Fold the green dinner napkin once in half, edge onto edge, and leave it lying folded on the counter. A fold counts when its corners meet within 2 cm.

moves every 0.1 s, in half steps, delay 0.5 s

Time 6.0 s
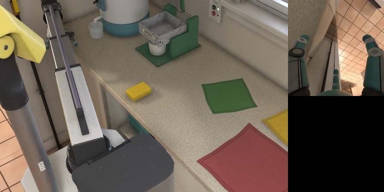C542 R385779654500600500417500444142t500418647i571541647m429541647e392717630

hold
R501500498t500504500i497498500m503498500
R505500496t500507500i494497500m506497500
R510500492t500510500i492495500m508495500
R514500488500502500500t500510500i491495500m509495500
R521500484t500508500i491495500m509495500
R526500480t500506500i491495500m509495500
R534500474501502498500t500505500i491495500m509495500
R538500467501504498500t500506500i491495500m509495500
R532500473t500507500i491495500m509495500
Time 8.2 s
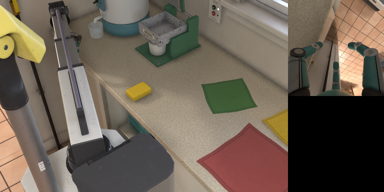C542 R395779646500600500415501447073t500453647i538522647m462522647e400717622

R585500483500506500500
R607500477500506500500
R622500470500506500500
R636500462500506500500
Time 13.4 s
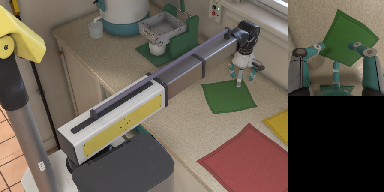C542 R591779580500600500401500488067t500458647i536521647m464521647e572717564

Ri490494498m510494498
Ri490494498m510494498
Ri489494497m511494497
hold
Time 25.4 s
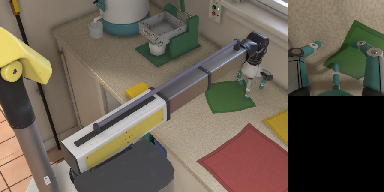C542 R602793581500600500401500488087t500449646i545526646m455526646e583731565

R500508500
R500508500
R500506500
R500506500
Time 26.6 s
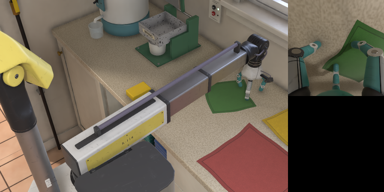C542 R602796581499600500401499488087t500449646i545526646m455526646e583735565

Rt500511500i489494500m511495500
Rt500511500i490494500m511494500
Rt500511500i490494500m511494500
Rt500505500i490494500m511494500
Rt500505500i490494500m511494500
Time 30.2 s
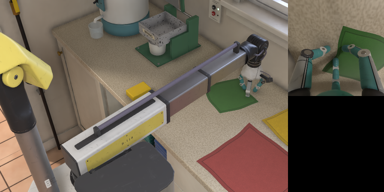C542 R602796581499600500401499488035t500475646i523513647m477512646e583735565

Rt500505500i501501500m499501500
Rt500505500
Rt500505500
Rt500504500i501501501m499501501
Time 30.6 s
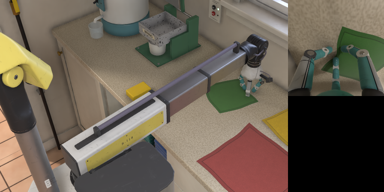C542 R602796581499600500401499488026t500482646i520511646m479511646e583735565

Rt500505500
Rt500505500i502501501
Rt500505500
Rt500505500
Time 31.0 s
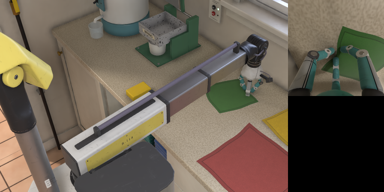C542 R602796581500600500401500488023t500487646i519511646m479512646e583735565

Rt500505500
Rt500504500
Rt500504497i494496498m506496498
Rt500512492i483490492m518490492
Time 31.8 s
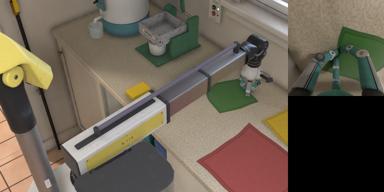C542 R602796581500600500401500488015t500499646i519511646m479512646e583735565

Rt500491505i501502504m498502504
Rt500496502i498500502m502500502
R502500501t500500501i496500501m504500501
R502494501t500502500i496499500m504499500e500494500
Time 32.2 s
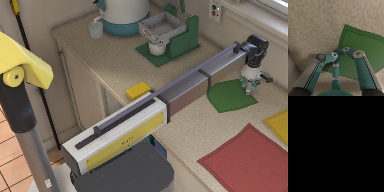C542 R602796581500600500401500488004t500505642i511506643m489506643e583735565

R502488501i495499500m505499500e500486500
R500484500i494498500m500501500e500484500
Ri494497499
Ri493497498
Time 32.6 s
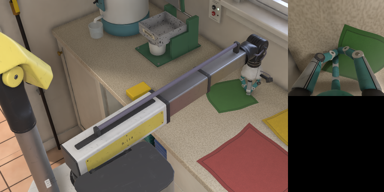C542 R602796581500600500401500488004t500498647i512505646m486506647e583735565

Rt500500499i493497498
Rt500507494i485492491m513493493
Rt500515488i475487482m523487485
Rt500521484i469483474m528484478
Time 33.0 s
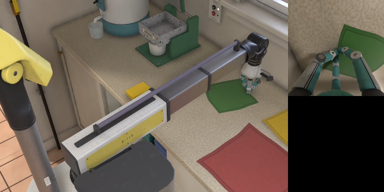C542 R602794581500600500401500488002t500499647i511505648m488506647e583733565

R503500502500498500500t500510491i479489483m517490487
R506500506500496500500t500478504i510506500m487506502
R511500513500492500500t500450504i538522502m459522504
R512500519500488500500t500440502i543527502m454527503
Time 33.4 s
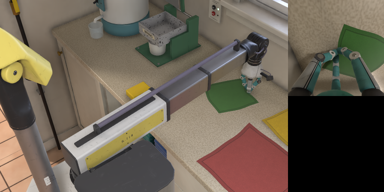C542 R602794581500600500401500488000t500498646i509504648m491505645e583732565

R513500517500488500500i536522500m463522500
R509500512500492500500i521513497
R505500508500496500500
Rm497502499
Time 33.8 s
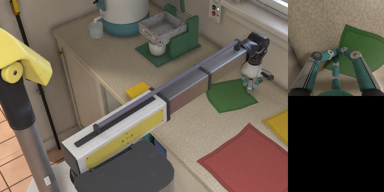C542 R603794582500600500401500485026t500477649i517509647m481510647e584732566

hold
hold
hold
hold
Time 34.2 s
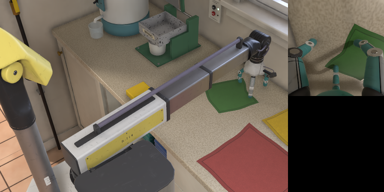C542 R606794585500600500402500479111t500435647i554532647m445532647e586732569

hold
R500504500
R500506500
R500508500
R500508500
R500508500
R500508500
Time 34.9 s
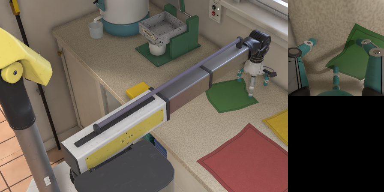C542 R606794585500600500402500479113t500435647i556533647m444532647e586732569

R500508500
R500508500
R502500501e498498499
hold
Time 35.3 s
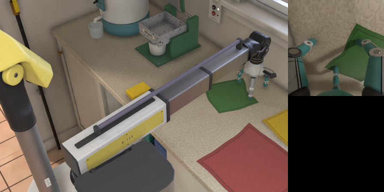C542 R606796585500600500402500479113t500435647i556533647m444532647e586734569

Ri501501501m501501501
Rm501500501
hold
hold
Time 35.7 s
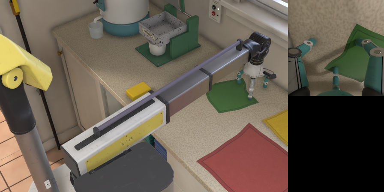C542 R605796585499600500402499479113t500435647i556532646m443532646e587735569

R500502500i501499500
hold
hold
R500502500
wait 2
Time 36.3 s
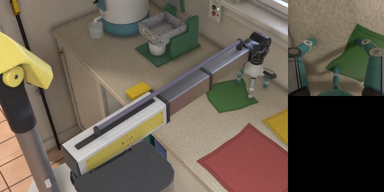C542 R606796585499600500402499479114t500435647i556533647m444533647e587735569

Ri487493501m512493501
hold
Ri487493501m513493501
Ri490494500m511494500
Ri491495500m510495500
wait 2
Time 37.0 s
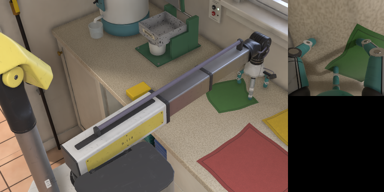C542 R605796585499600500402499479113t500435647i556532646m444532647e587735569

hold
hold
hold
Ri491495501m509496501
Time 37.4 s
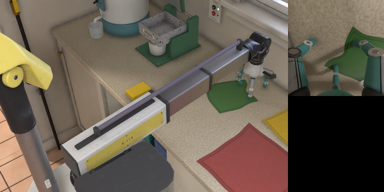C542 R605796585498600500402498479102t500435647i549528646m451528646e587735569

Ri489493501m512494501
Ri489493501
Ri488493500m512494500
Ri488494500m512494500
Ri489494500m512494500
Ri489494500m511495500
Ri490494500m510495500
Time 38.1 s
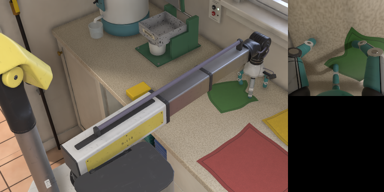C542 R605796585498600500402498479098t500435647i546526646m454526647e587735569

Ri491494500m509496500
hold
hold
hold
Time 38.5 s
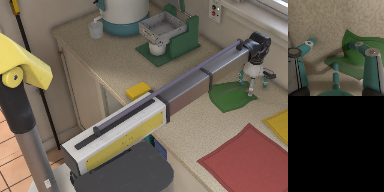C542 R605796585498600500402498479085t500435647i538522646m463521646e587735569

hold
hold
R503498502
R503486502e496482500
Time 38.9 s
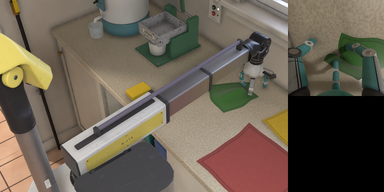C542 R605796585498600500402498479075t500435647i531519646m469517646e587735569

R502466501e497466501
R500450500e498454499
R500446500e498450499
R500456500e500456500
R498472499e498472499
hold
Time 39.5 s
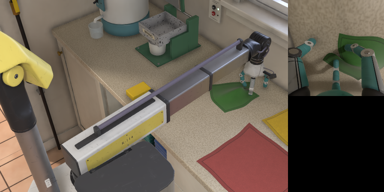C542 R606795585499600500402499479071t500435647i528517646m472516646e586732569

hold
hold
hold
Ri493496501m507495501
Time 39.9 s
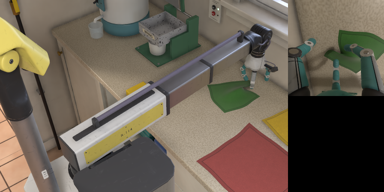C542 R606785585500600500402500479070t500435647i528516646m472516646e586723569

Ri494496502m506496502
Ri494496502m506496502
Ri494496501m506497501
Ri493496501m507496501
Ri492496500m508495500
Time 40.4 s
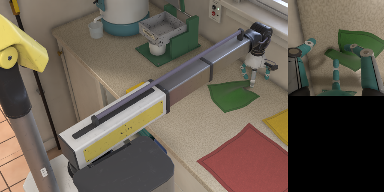C542 R605785585500600500402500479070t500435647i528516646m472516646e586723569

Ri491495498m509495498
Ri492495498m508496498
Rm505497498
hold
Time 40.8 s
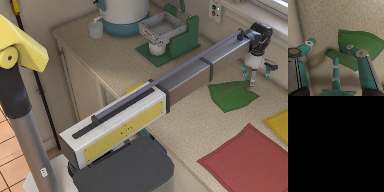C542 R605785585500600500402500479059t500435647i521512649m479512649e586723569

hold
hold
R500500500500502500500
R497500501500506500500
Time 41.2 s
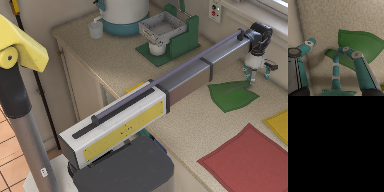C542 R605785585500600500402500479045t500435647i511507648m489506648e586723569

R493500500500514500500
R487500502500522500500
R483500501500528500500
R480500502500534500500
R477500503500542500500
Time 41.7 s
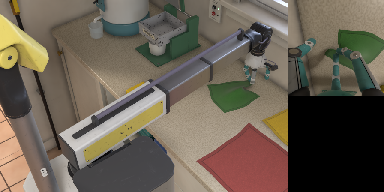C542 R605785585500600500402500480041t500435647i509505647m491505647e586723569

R476500502500548500500
R471500502500552500500
R469500501500554500500
R468500502500556500500
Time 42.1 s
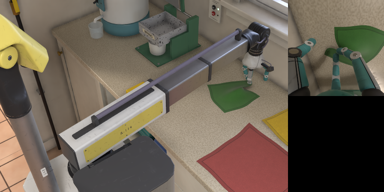C542 R603785585500600500400500496041t500435647i509505647m491505647e584723569

R468500502500558500500
R467500501500560500500
R467500501500560500500
R469500501500558500500
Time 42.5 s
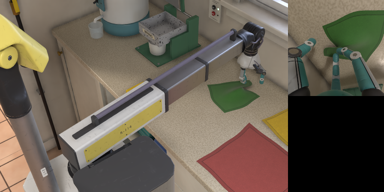C542 R598785586500600500404500530041t500435647i509505647m491505647e579723569

R472500500500554500500
R472500500500550500500
R474500501500546500500
R478500501500540500500
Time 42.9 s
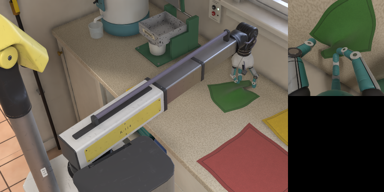C542 R591785586500600500424500565041t500435647i509505647m491505647e573723569

R482500499499534502500
R487500499499528502500
R491500499502520501500
R494500499500512500500
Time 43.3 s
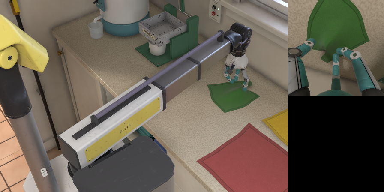C542 R585785586500600500454500589041t500435647i509505647m491505647e567723569

hold
R499500502500500500500
hold
hold
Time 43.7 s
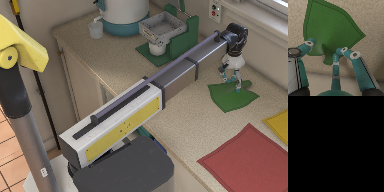C542 R582785586500600500476500597041t500435647i509505647m491505647e564723569

hold
R500508500e500508500
R500522500e498522499
R500540500e498538499
R500550500e498546499
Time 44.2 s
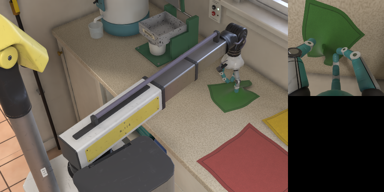C542 R581785586500600500478500598041t500435647i509505647m491505647e563723569

R500550500e498548499
R500540500e498540499
R500522500e498522499
hold
R501502498
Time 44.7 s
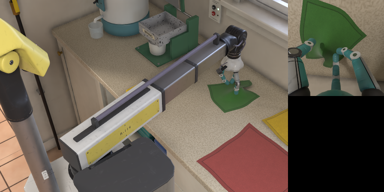C542 R581789586500600500478500598041t500435647i509505647m491505647e563727569

hold
hold
hold
hold
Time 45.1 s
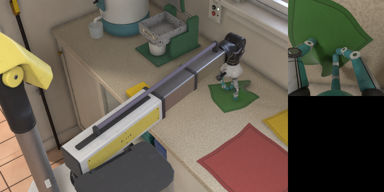C542 R581796586500600501478500598040t500435647i508504646m491504646e563735569

R501500498
hold
Ri501501501
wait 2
R501500498502500501500
hold
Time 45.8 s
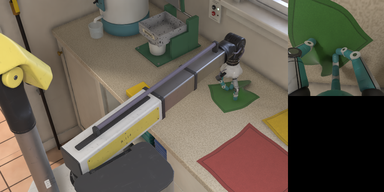C542 R581796586500600500478500598040t500435647i508504646m491504646e563735569

R501500498502500501500
hold
hold
Rt500514500
Rt500520500
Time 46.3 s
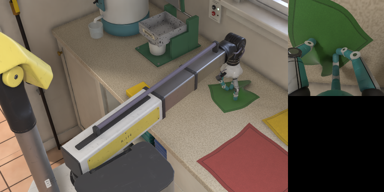C542 R581796586500600501478499598040t500435647i508504646m491505646e563735568

hold
hold
hold
hold
hold
